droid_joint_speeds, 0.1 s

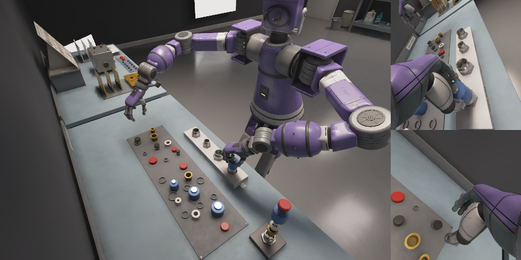R joints 97 55 -96 81 75 -45 23, 591 -301 162, -1 0 -100, 99 17 -1, 50, tips 15 14 124, 24 80 126, 7 80 125, -10 40 66. L joints 98 65 -116 121 84 -30 -20, 353 151 88, 1 1 -100, -33 94 0, 34, tips 16 -21 124, 24 -71 126, 6 -70 125, -11 -43 56. Torso joints 517. Base. Camera 814 573 789, -41 -64 -65, -83 55 -2

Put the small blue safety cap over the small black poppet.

[-0.11, -0.05, -0.03, -0.10, 0.03, 0.08, -0.04, 0.48, 0.000, 0.000, 0.000, 0.000, 0.000, 0.000, 0.000, 0.000, 0.000, 0.000, 0.000, 0.000, -0.16, -0.39, 0.18, -0.67, 1.61, -0.75, -2.55, 0.80, 0.000, 0.000, 0.000, 0.000, 0.000, 0.000, 0.000, 0.000, 0.000, 0.000, 0.000, 0.000, 0.020, 0.000, 0.000, 0.00]
